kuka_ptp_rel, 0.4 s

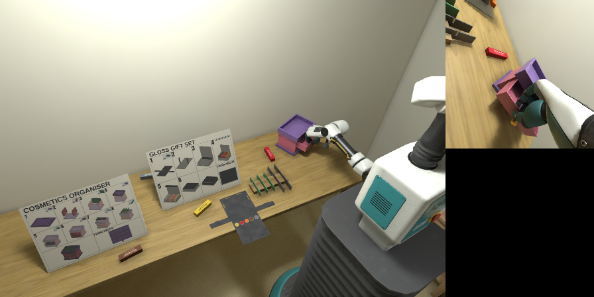R joints 22 7 77 16 -56 -39, 591 -278 879, 21 -23 -95, 87 49 7, 4, tips 15 34 125, 19 55 124, 2 52 121, -10 40 67, -22 39 59. Torso joints 451. Base. Camera -231 693 1981, 64 -33 -69, -47 -88 -2

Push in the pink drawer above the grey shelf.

PTP_REL {A1 -6.05, A2 5.75, A3 8.85, A4 10.29, A5 3.01, A6 4.64}
GRIP(15.4)
SET_thumb({thumb_x 0.0, thumb_y -0.3, thumb_z 0.2})
SET_index({index_x 2.6, index_y 3.6, index_z 1.0})
SET_middle({middle_x 3.1, middle_y 5.4, middle_z 2.7})
